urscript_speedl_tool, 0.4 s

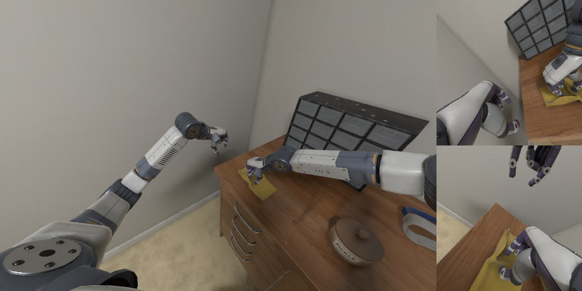R 156 531 442, 0 100 1, -52 -1 86, 17, tips 15 17 124, 16 56 125, 7 43 74, -10 40 66, -21 39 60. L 14 411 510, 18 98 12, -64 21 -74, 24, tips 15 -20 125, 15 -74 125, 6 -43 74, -10 -40 66, -21 -39 59. Base. Camera 1456, 0 61 79, 100 0 0

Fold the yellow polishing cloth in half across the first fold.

speedl(in_tool([0.001, 0.000, -0.004, 0.00, 0.00, 0.00]), a=5) # right
rq_move(255) # right
set_thumb([0.005, 0.070, -0.024]) # right
set_index([0.011, -0.062, -0.033]) # right
set_middle([0.000, 0.002, -0.010]) # right
set_ring([0.000, 0.000, -0.011]) # right
set_little([0.002, 0.000, -0.009]) # right
speedl(in_tool([0.000, 0.000, 0.000, 0.00, 0.00, 0.00]), a=5) # left
rq_move(190) # left
set_thumb([0.000, 0.000, 0.000]) # left
set_index([0.000, 0.000, 0.000]) # left
set_middle([0.000, 0.000, 0.000]) # left
set_ring([0.000, 0.000, 0.000]) # left
set_little([0.000, 0.000, 0.000]) # left
set_base([0.000, 0.000, 0.000])
